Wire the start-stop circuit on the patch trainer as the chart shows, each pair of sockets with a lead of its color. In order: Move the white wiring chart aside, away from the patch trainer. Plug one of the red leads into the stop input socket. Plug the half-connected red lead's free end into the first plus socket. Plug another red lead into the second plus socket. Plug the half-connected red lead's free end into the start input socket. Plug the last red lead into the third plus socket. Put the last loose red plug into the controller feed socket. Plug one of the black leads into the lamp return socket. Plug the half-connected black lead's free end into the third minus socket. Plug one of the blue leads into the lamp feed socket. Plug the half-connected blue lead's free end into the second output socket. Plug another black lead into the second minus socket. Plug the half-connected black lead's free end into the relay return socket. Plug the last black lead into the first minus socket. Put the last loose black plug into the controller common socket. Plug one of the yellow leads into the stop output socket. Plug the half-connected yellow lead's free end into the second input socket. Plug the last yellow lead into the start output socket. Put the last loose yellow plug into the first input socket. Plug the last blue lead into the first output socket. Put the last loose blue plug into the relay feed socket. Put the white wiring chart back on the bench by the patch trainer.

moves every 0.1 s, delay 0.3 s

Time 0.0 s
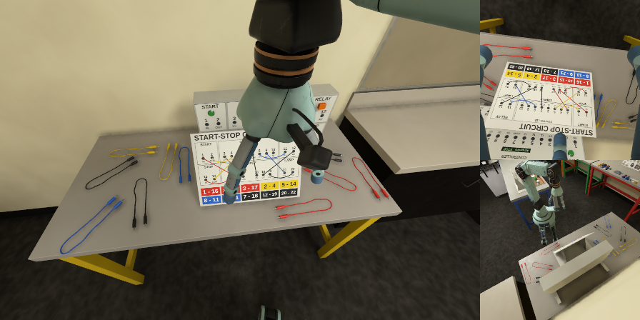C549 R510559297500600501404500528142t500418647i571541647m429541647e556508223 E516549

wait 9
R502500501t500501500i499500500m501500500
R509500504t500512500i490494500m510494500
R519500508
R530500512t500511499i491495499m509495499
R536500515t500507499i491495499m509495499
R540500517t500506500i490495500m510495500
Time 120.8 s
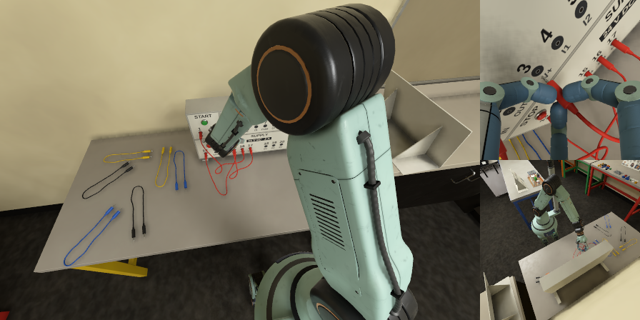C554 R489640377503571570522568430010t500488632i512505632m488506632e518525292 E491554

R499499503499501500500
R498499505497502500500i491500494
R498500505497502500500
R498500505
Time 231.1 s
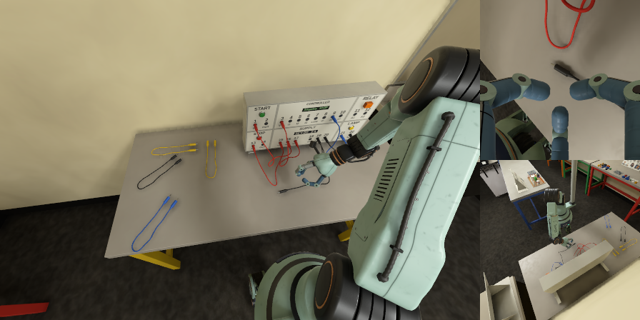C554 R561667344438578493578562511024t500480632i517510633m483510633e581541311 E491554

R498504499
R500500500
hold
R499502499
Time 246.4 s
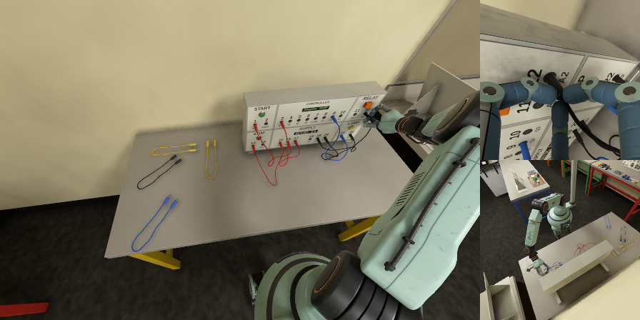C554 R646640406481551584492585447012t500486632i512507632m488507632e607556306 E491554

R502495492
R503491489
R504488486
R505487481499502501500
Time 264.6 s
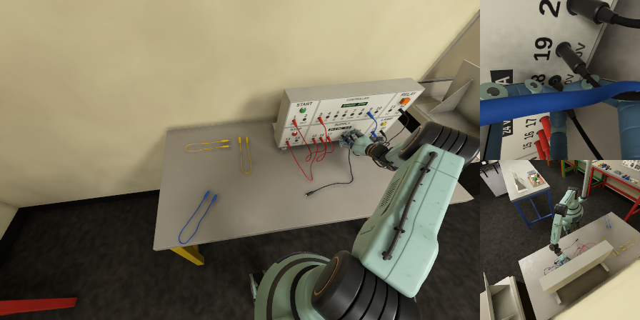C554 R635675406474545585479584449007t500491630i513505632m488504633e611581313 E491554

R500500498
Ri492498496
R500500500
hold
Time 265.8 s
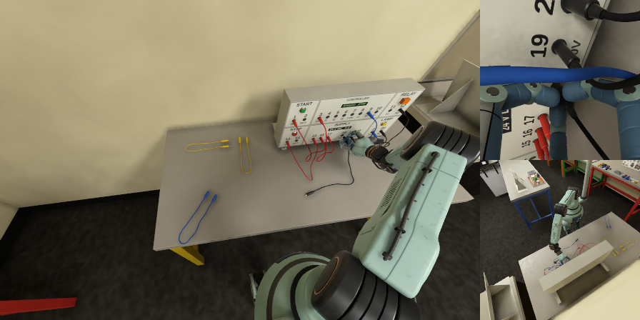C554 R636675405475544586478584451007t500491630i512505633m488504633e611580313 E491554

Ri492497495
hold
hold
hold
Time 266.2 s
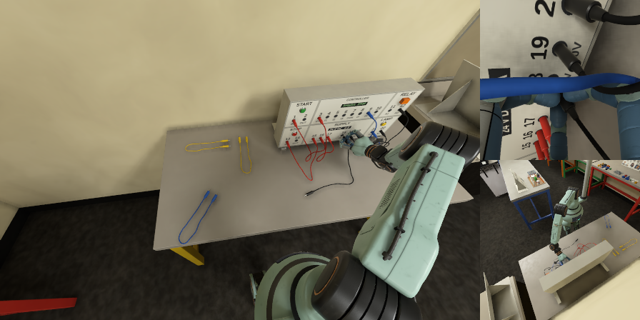C554 R636675406475544586478584450007t500491630i512505633m489505633e611581313 E491554

R500500501
R500500498
R501500496
R501500494
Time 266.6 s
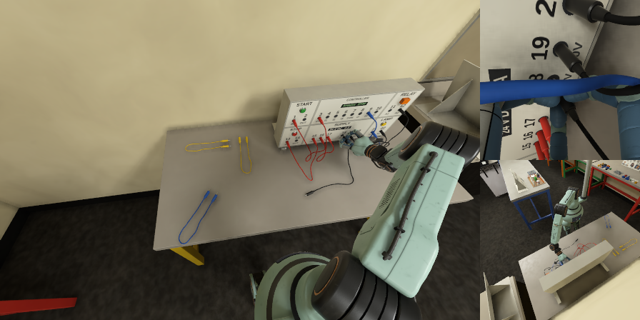C554 R636675406475544586478584450007t500491630i512505632m489505633e611581313 E491554

R501500495
hold
hold
hold
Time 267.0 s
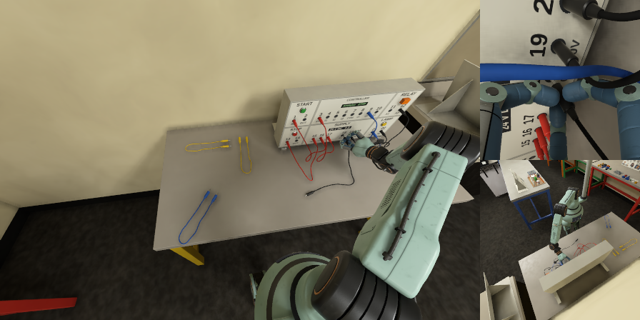C554 R636675404475544586478584451007t500491630i512505632m488504633e611580313 E491554

R499500502496496499500
R499500505492492498500
R499500505494494499500
R499500504
R499500503
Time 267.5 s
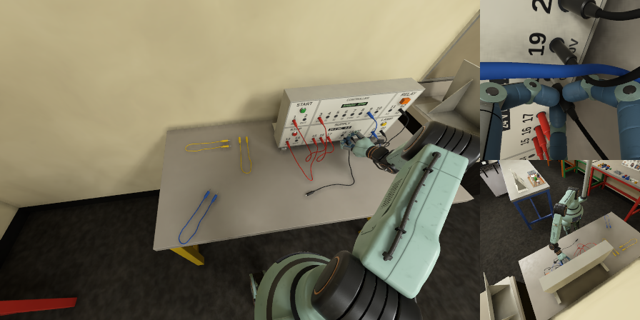C554 R636675404474546585480583448007t500491630i512505632m488504633e611580312 E491554

R499500504
R500500504504502500500
R500500503507503501500
R500500502505503501500
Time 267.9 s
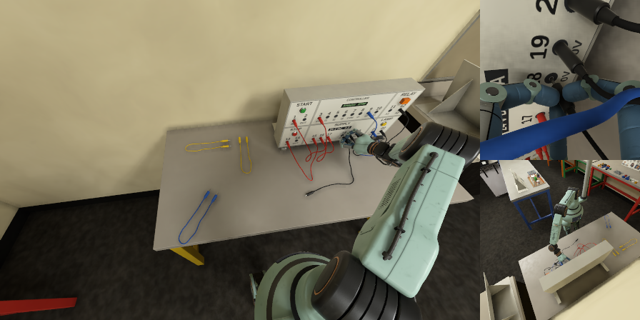C554 R635675406470551581483580443007t500491630i512505632m488504633e611581313 E491554

hold
hold
hold
Rt500503498i489496493m512496492
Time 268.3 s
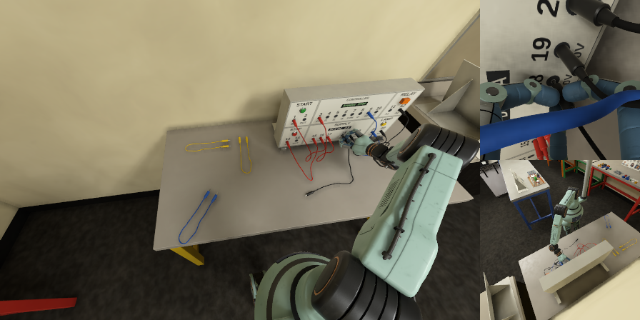C554 R635675407472546584481583448007t500491630i512505632m488504633e611582313 E491554

R499499503t500505497i486494491m514494490
R499499505m515494490
R499499507t500505497i486494490
R499500504
hold
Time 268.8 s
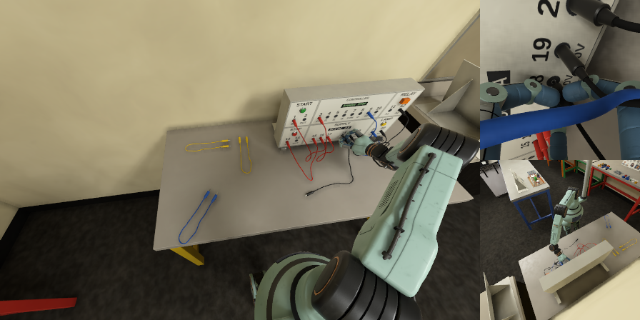C554 R635675407472546585480584449007t500491630i512505632m488504633e611582313 E491554

R500500501
Rt500504498
hold
R500499501
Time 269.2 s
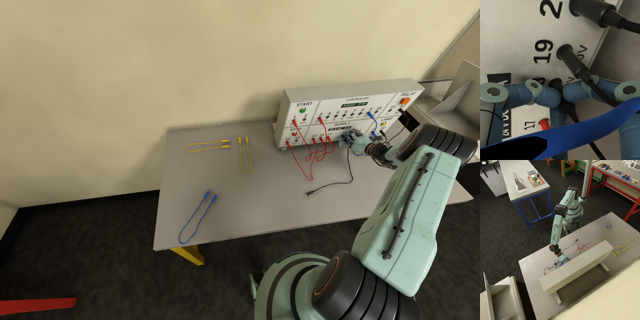C554 R635675408472546585480584449006t500492629i512505633m489505633e611583314 E491554

Rt500505497i483492488m517492487
Rt500508495i481491484m520491483
Ri480491484
R500499503i480491483m520491482
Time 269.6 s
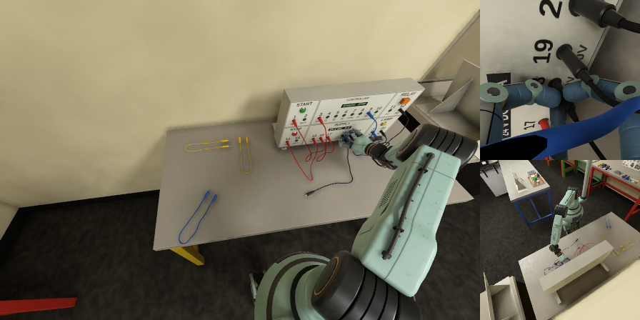C554 R635675408472545585480584449006t500492629i512505633m489504633e611583314 E491554

R500499505t500506496i484492488m516492487
R500499504t500502499i494497496m506497496
R500499501t500498500i501500500m499500500
R500499500t500496500i503501500m497501500
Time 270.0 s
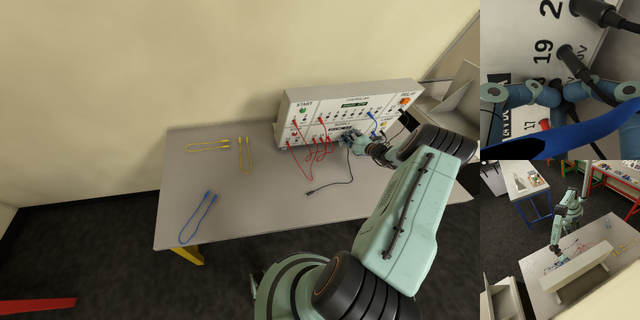C554 R635675408472546585480583449006t500492629i512505633m489505633e611583314 E491554

R500500498t500495500i504502500m496502500
R501502490m497502500
R502503483t500502503i494499499m506499499
R501503486t500502503i494499499m506499499
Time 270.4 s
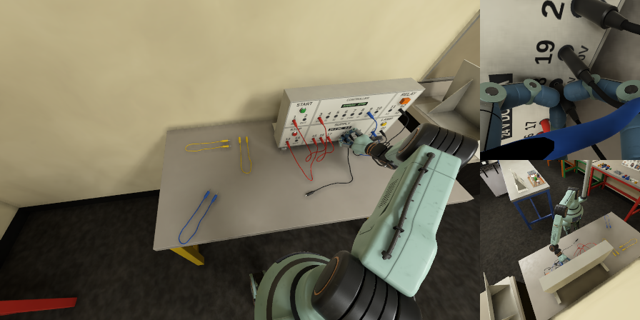C554 R635675408472545585480584449010t500490629i514506633m487505633e611582314 E491554

R500503494i495499500
Rt500498501i496498500m505498500
Rt500499500i496498500m501500500
Rt500502499i497499498m503499498
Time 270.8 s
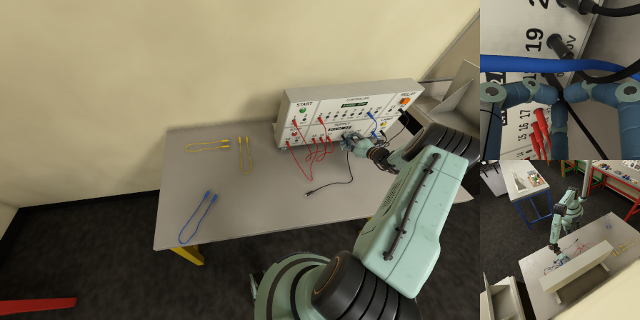C554 R635676403472545585480584449007t500489632i511506632m490505633e612581312 E491554

R500500502t500506497i494497495m506498495
R500498506m507497495
R499498509t500506497i494497495
R499498510i493496495m508495495
R499498510m508494494
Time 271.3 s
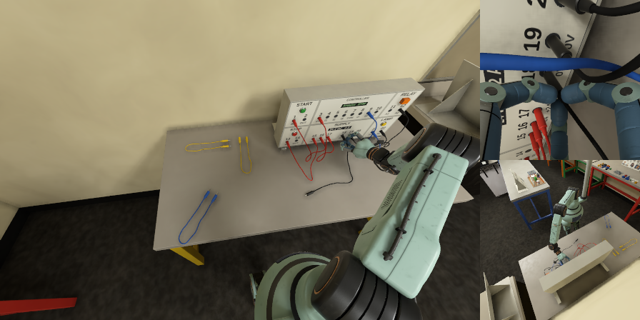C554 R636676403472545585480584449005t500489632i509505632m491505632e612581312 E491554

R499498511t500505497i491494494m509494494
R498498510
R498500507t500506496i490493493m510493493
R497501507i489493492m511492492
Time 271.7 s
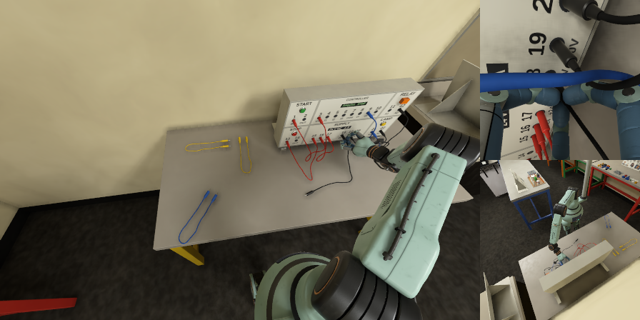C554 R636675405472545585480584449005t500491631i510506632m491506632e612581313 E491554

R498501505
R499500503t500507495i488492491m512492491
Ri487492491m513491490
hold
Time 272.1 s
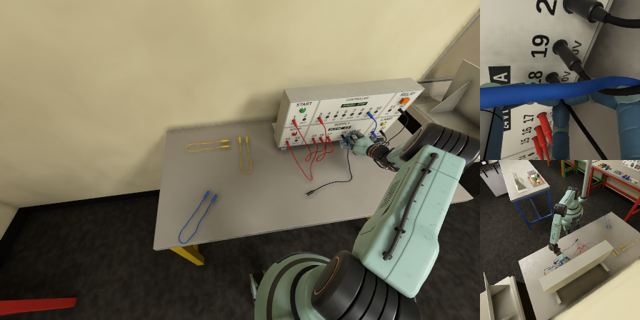C554 R636675405472545585480584449005t500492631i510507632m491507632e611581313 E491554

Rt500508494i486491489m514491489
Rt500509494m515490489
R499500503m515490488
R499500502t500504496i490493492m510493492
R500500501t500496500i500499498m500499498
Rt500490501i507503500m493503500
R500500500t500489503i508505501m491505501
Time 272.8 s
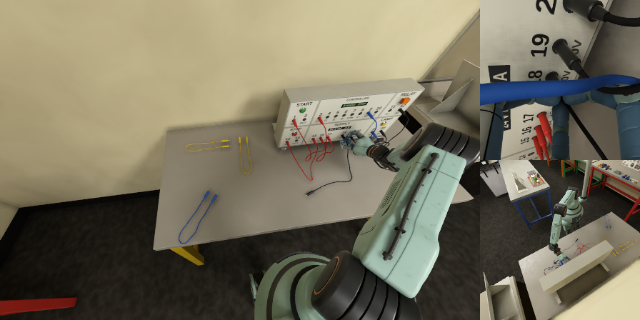C554 R636675405472545585480584449004t500491631i510506632m491506632e612581313 E491554

R500499498t500492502i508505502m491505502
R501498495i504502501m496502501
R502497493i501500500
R503495492
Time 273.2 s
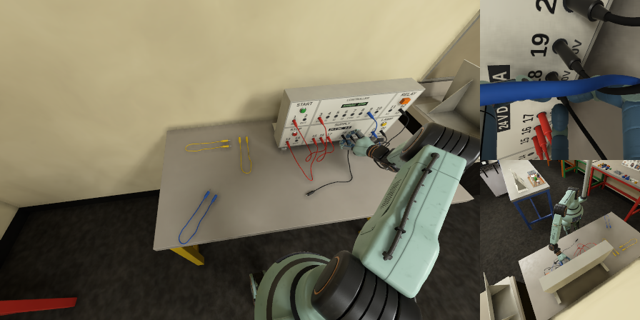C554 R636675404472545585481584449020t500482633i515509632m485509632e612581312 E491554

R505492489
R506489486
R507487481500499500500
R508485475500498499500
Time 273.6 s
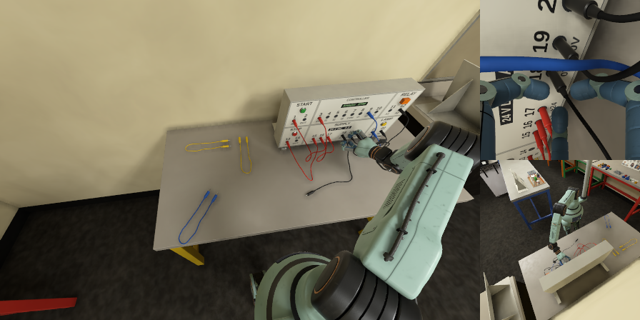C554 R637674401472545585480584449024t500480633i518510632m482510633e612579311 E491554

R511479463500497499500
R514472452500495499500
R515468443500488497500
R512468439501480494500
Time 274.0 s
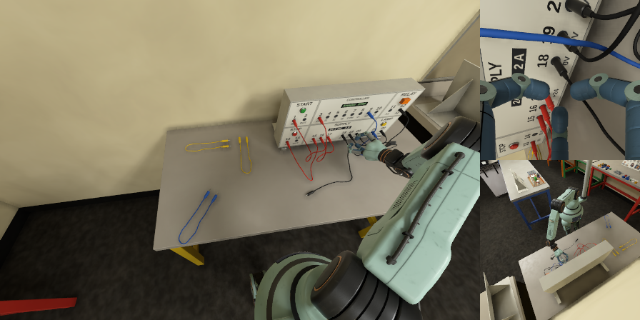C554 R640668392471545584482584449024t500480633i518510632m482510633e615572307 E491554

R500472439501471490500
R485482448501464488500
R469495464501461488500
R457506480501461488500
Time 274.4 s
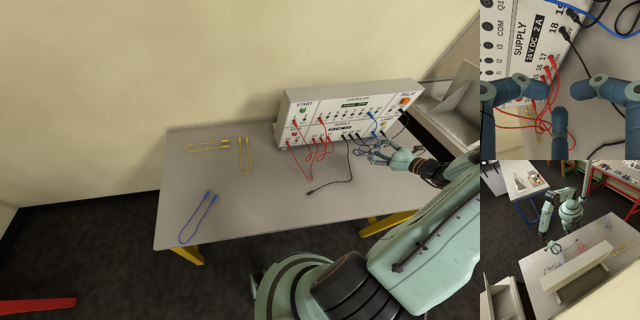C554 R644654367458547578499585448024t500480633i518510632m482510633e620560293 E491554

R451512489501460487500
R451513493501461487500
R451513493501461487500
R450514493501460487500
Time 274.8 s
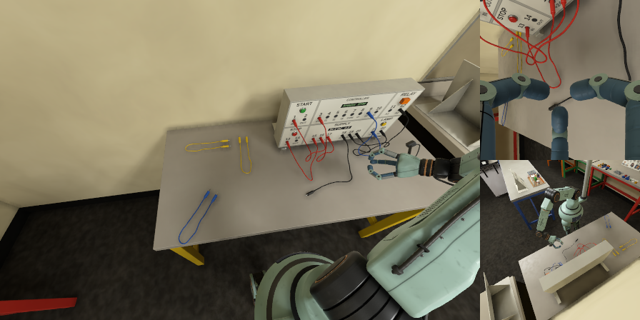C554 R629653352432556547541582461024t500480633i518510632m482510633e619556291 E491554

R447515493501460487500
R446517493501462487500
R450524492501465488500
R458530491501470490500
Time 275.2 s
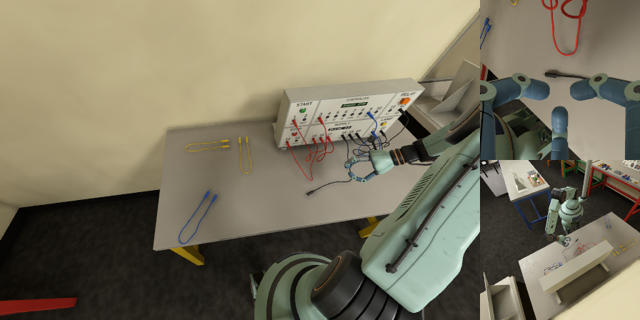C554 R608659348429570507570572496024t500480633i518510632m482510633e608554302 E491554

R472530493500478493500
R485525495500486495500
R494514497
hold
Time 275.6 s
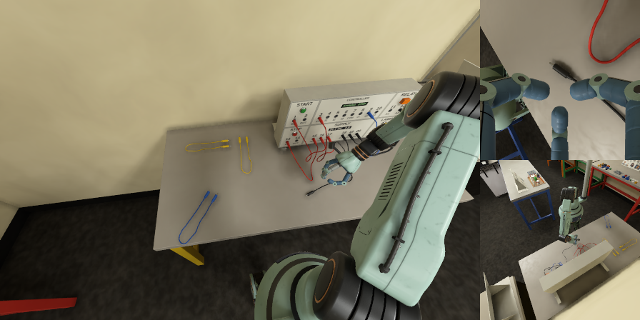C554 R588671343445580477573560533024t500480633i518510632m482510633e593552313 E491554

R500500500500500500500
hold
R499502499
R492511494
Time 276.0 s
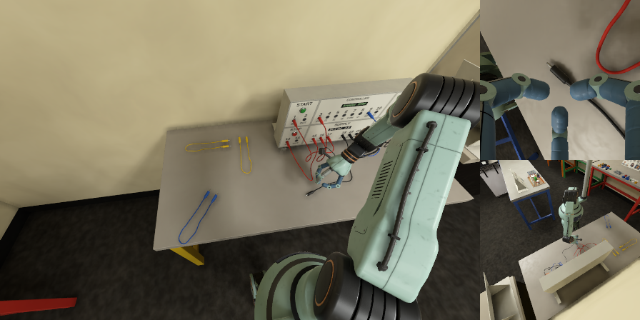C554 R586676342450582473572557539024t500480633i518510632m482510633e589554317 E491554

R486521489500501500500
R486523490
R490520492500502500500
R494517495
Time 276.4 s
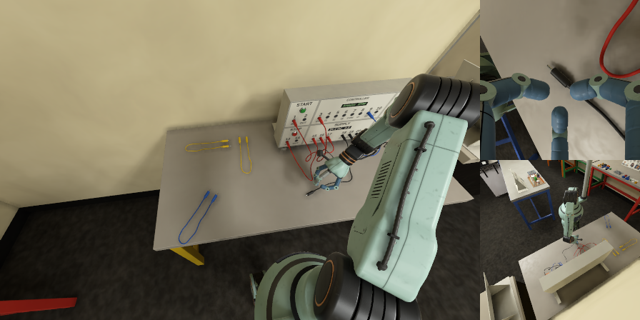C554 R584679341449582473572557539024t500480633i518510632m482510633e589555317 E491554

R497514497501501500500
R499512499501501500500
R499509499
R499506500
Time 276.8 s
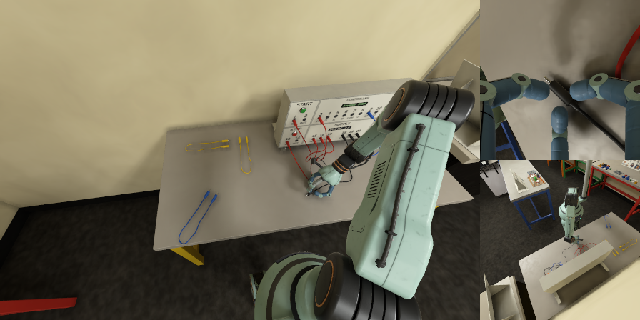C554 R580688338449582474573558537024t500480633i518510632m482510633e589559320 E491554

Ri499502501m500503501
Ri499503502
Ri499504502m501505502
hold
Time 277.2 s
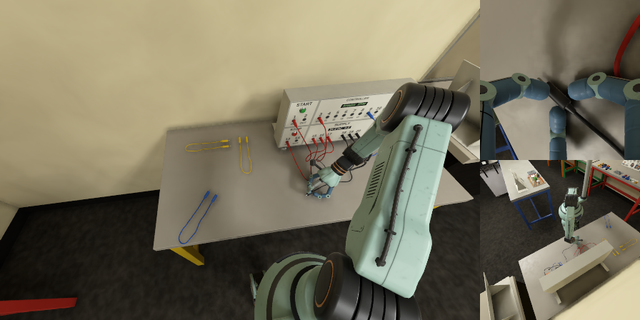C554 R580690338449582475574557537023t500480633i517507631m482507631e589561320 E491554

R499504498i499505502m501506503
R499504497499499501500t500506500i495501501m505502502
R499504497i495500500m504500501
R499504498i495499500m505499500
Rt500505500i495499500m505499500
Rt500500499i495499500m505499500
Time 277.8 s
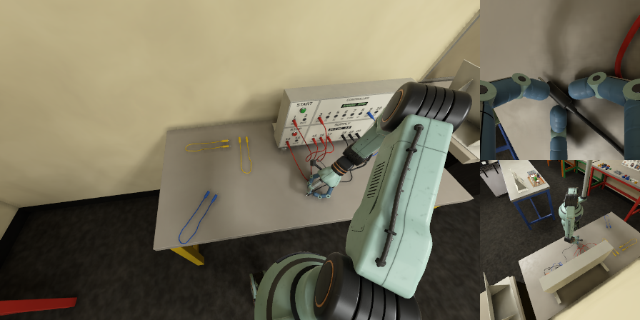C554 R580689337450583475574556538021t500481633i517508633m484508632e589560320 E491554

Rt500499500i495499500m500502500
Rt500501499i498500499m503500499
Rt500504498i495499497m505499497
Rm506499497
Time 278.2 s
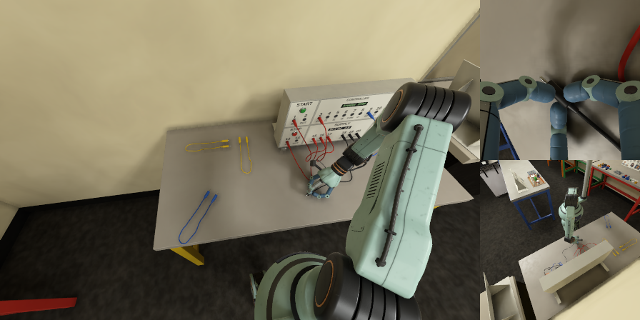C554 R580689337449582474573557538011t500486633i512506633m487506633e589561320 E491554

R499502499
R500500500
R500497500i495499497
R501494500
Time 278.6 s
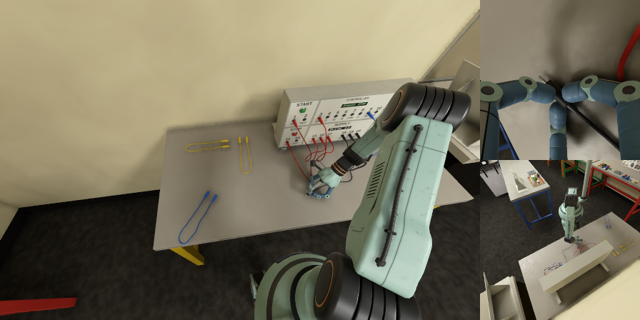C554 R580690337449582474573557538010t500486631i512505633m487505632e589561320 E491554

R502491501
R503489501m506499497
R503487502
R503487502
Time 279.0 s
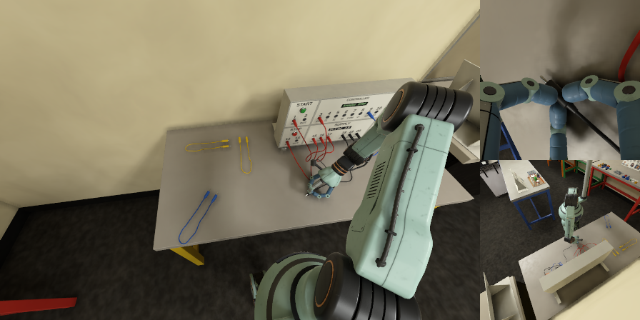C554 R580688337449582474573557538009t500488631i512505633m487505632e589560320 E491554

R502492501
hold
hold
R500500500
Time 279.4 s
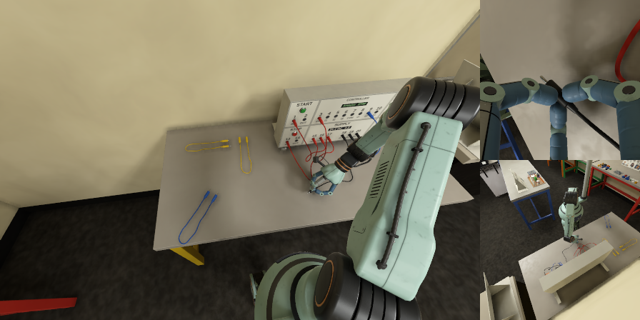C554 R581683338449582474573557537009t500489631i512505633m488505632e589556318 E491554

hold
R500499500t500501500i494499497m506498497
R500490500500503500500t500502499i493498495m507498496
R501479500500508501500
R509468502501514501500
R520460507501521502500t500501500
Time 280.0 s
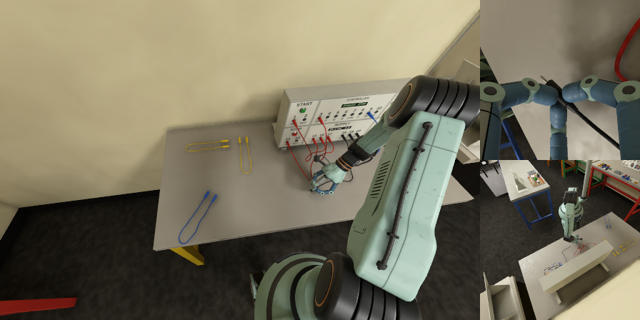C554 R581682338449582474573557537008t500489631i512505633m488505632e589556318 E491554

R531459511501527503500t500499501i494499497m505499497
R538463515501531503500t500500501i494499496m506498496
R541468516501533503500i493498496m507498496
R540471516502533503500t500501500i492498495m508498495
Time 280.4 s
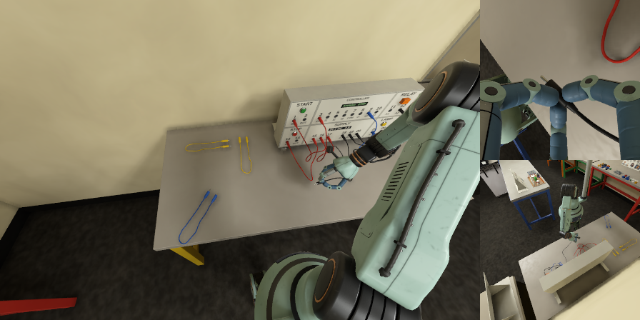C554 R587667340443581489579558518008t500490630i512505633m488505633e591546310 E491554

R537472515502533503500
R537472515501533503500
R537473515502533503500
R538473516502534503500
